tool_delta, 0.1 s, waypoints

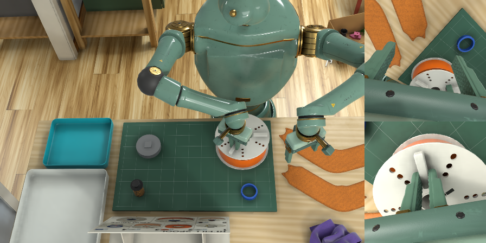R 65 1469 848, 0 100 0, -84 0 54, 11. L 267 1329 728, 0 100 0, -91 0 -40, 85. Base. Camera 1571, -7 83 55, 100 9 0

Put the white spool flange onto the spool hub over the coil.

R499500501499499501489 L500500500500500501501 B500500500
